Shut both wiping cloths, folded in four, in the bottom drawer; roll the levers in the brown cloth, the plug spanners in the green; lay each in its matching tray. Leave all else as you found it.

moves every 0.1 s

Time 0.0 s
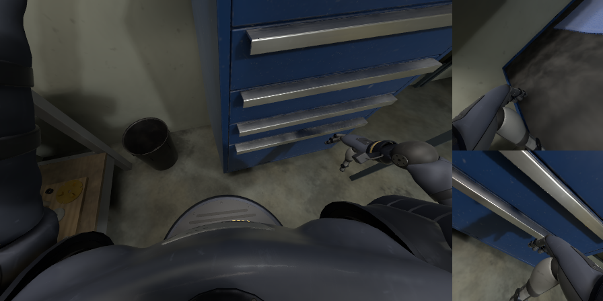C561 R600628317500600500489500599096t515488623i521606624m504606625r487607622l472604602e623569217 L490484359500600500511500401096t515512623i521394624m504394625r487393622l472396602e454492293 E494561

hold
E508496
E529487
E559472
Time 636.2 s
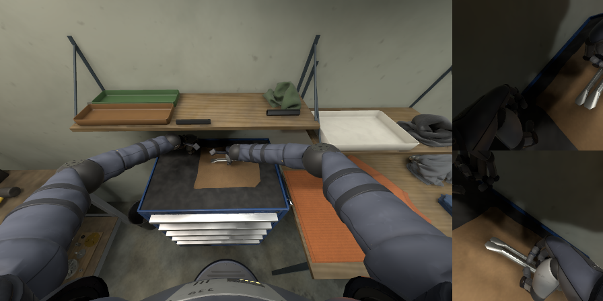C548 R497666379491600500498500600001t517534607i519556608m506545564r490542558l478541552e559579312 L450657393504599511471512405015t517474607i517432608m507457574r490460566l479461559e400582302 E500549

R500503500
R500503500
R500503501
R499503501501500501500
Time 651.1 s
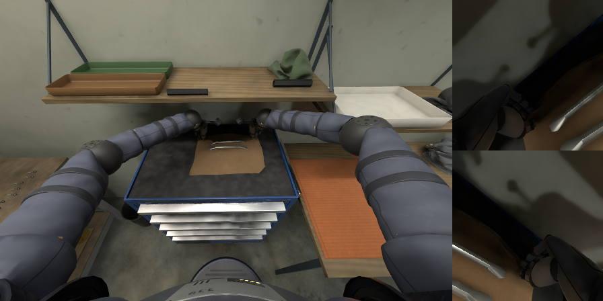C548 R528636400500600501497499600003t515535625i521551626m504555625r488554622l473555610e574558315 L465636398500600501497501400008t515467625i522444625m504445625r487445622l472445610e413574312 E500549

R501506498t500503500i500496499m500495500r500494500l500495500 L499506499t500493500i499505500m500506500r500505500l500505499
R501507498t500502499i500498499m500494499 L499506498t500498499i500505499m500501499r500505500
R501507498t500506498i500496499m500498499 L499507498i500506499r500504500
Rt501512497i499495498m500498498 Lt500492498i500502499m500503498
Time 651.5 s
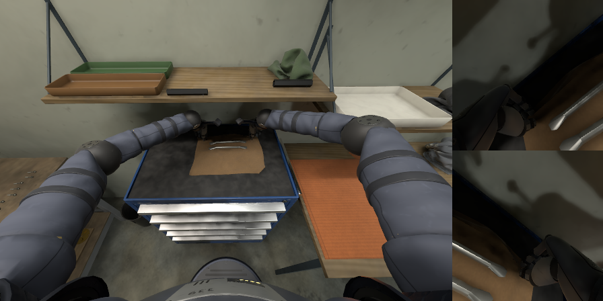C548 R528636399500600501497499600000t515535625i521550625m504551626r488548622l472549610e575557315 L465636397500600501497501400004t515466625i521449626m504445626r487452622l472451609e412574312 E500549

R501506499t501516495i499493497m500497498 L499506499t500488498i499503499m500505499
Lt501484496i499505497m501507498
Lm501507498
Rt501514496
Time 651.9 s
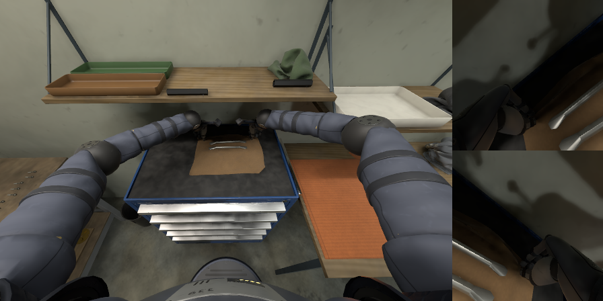C548 R528636398500600501497499600000t515537625i521551626m504551626r488547622l472549610e575557315 L465636397500600501497501400001t516464625i521450625m504446626r487453622l472451609e412574312 E500549

hold
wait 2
Ri499491497
hold
Rt502518494i499489496m500495498 Lt501481494i500507497m500508497
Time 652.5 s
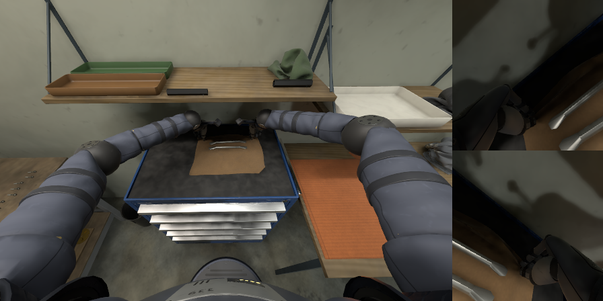C548 R528636398499600501497499600000t515537625i521551626m504551626r488547622l472549610e575557315 L465636397500600501497501400001t516464625i521450625m504446626r487453622l472451609e412574312 E500549

Rt503525490i498486494m501494497 L500506500t501475490i499510495m501509496
R502505500t503526490m501494497 L500505500t501474490m501509496
R502503500500500499500 L500503499500500500500i499511495m501509496
R503501499502500499500i502485494 L500501499501500500500
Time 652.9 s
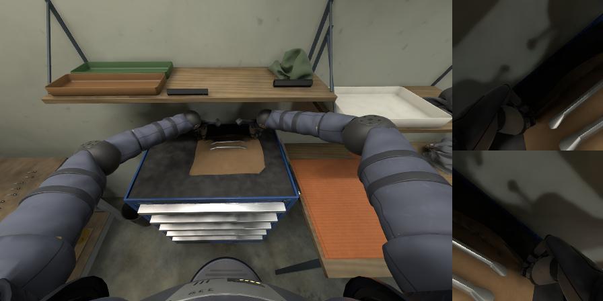C548 R528636398500600501497499600000t513538625i517551626m504550625r488547622l472549610e576557314 L465636396500600502497502400000t516463625i520450625m504446626r487453622l472451609e412574311 E500549

R503499497503500500500 L500498498503500500500
R502496495504500500500 L500495496504500500500t501475490
R501494494505501500500t503523490m500494497 L500494495505500500500i498514494m501505498
R500493493505501500500i494491496 L500494494505500501500
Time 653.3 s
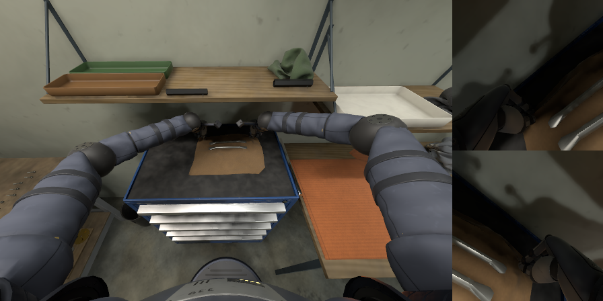C548 R529634396500600507497493600000t515545623i525544624m504552626r488547622l472549610e579556312 L465634394500600507497507400000t517460625i522448626m504452624r487453622l472451609e408574309 E500549

R499494492505500500500 L499495494505500500500
R500495492505500500500 L499496493505500500500m500505498
R500495491505500500500i498489495 L500496492505500500500
R500495491505500500500 L500496492505500500500
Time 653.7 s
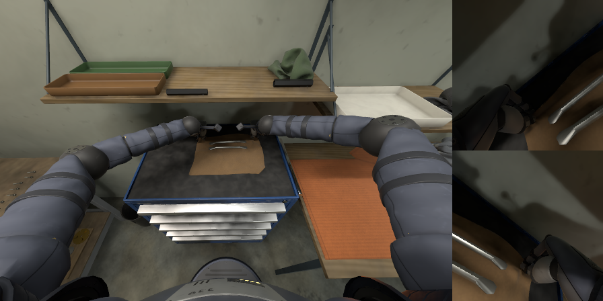C548 R529632393500599515497485599000t511546623i519547624m503553626r488547622l472549610e584555311 L465632392500599514497514401000t517460625i522448626m504452625r487453622l472451609e404575307 E500549

R499497490505500500500t506517493 L500497492505500500500
R500498490505500500500e508500496 L500498491505500500500
R500498490505499500500e508500496 L500500491505500500500
R501499490505500500500e508502496 L500501492505500499500
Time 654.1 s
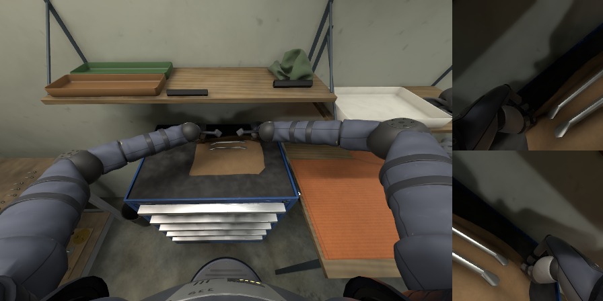C548 R529631389500597522497478597000t510546623i518546624m502554627r488547622l472549610e588556309 L465632389500598522497522403000t517460625i522448626m504452625r487453622l472451609e401577305 E500549

R500501489505500501500 L499501492505500499500
R499500490505500501500 L500499492506500500500
R500501490505500500500 L500500491505500500500
R500502490505500500500 L500501491505500500500e495504495
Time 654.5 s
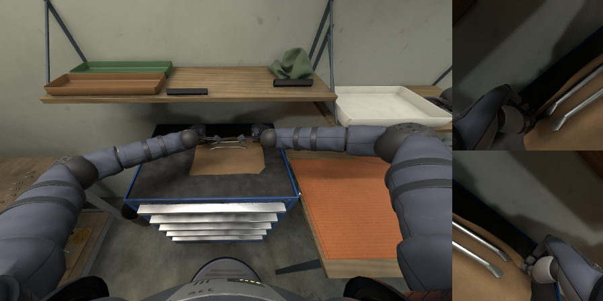C548 R529630385500595530497470595000t510546623i518546624m502554627r488547622l472549610e591558307 L465631385500595530497530405000t517460625i522448626m504452625r487453622l472451609e398579302 E500549

R500502490505500500500 L500501492505500500500e495503495
R500502490505500500500 L500502491505500500500e495504495
R500502489505500500500 L500503491505500500500
R500503489505500500500 L500503490505500500500
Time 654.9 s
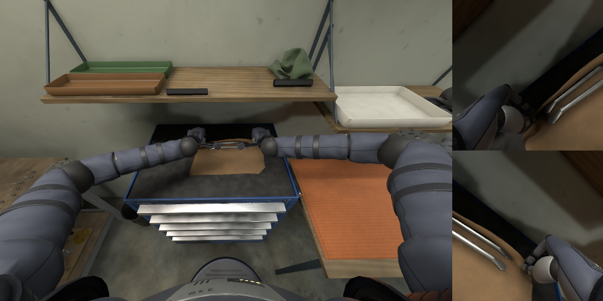C548 R529631382499593536497464593000t510546623i518546624m502554627r488547622l472549610e594561305 L465631382500593536497536407000t517460625i522448626m504452625r487453622l472451609e395581300 E500549

R500504489506500500500 L500503490505500500500
R500504488505500500500 L500504490505500500500
R500505489504500500500 L500504491505500500500
R500504491504500500500 L500504492504500499500
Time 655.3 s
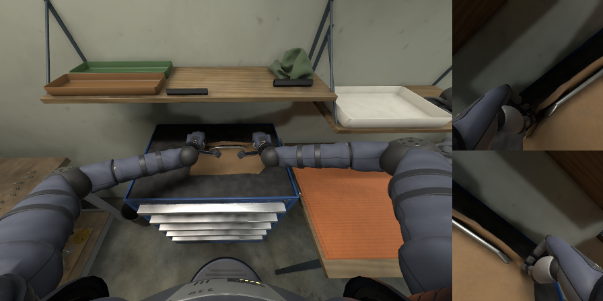C548 R529632376499590544497456590000t510546623i518546624m502554627r488547622l472549610e596565303 L465633378501590544497544410000t517460625i522448626m504452625r487453622l472451609e394584297 E500549

R500504492503500500500 L500503494503500500500
R500503494502500500500 L500503495502500500500
hold
hold
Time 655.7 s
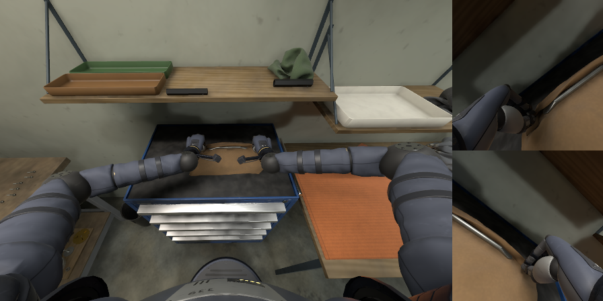C548 R529634374499588547497453588000t510546623i518546624m502554627r488547622l472549610e597567301 L465634376501588547497547412000t517459625i522447626m504452625r487453622l472451609e393586296 E500549

hold
hold
hold
Rt507516493l500501500
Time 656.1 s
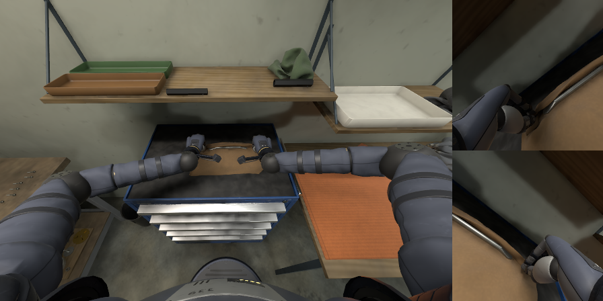C548 R529634374499589547497453588000t510546623i518546624m502554627r488547622l472549610e597567301 L465634376501588547497547412000t517459625i522447626m504452625r487453622l472451609e393586296 E500549

Rt506506497i502498499m502496497r500505500l499505500
Rt505493500i502509501m502504498r499513501l500509500
Rt505487502i501515502m501507499r500510500l500514500
Rt505485502i501513501m500506498r500507499l500510500
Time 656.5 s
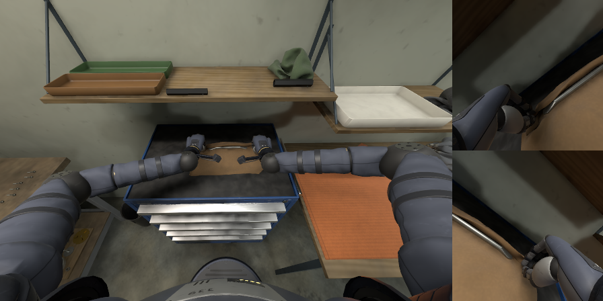C548 R529634374499589547497453588005t514537623i520556625m504560626r487558622l472561610e597567301 L465634376501588547497547412000t517459625i522447626m504452625r487453622l472451609e393586296 E500549

Rt503490502i501509501r500505499l501506500
Rt501497501m500501500r500504500
hold
Rt500501500
hold
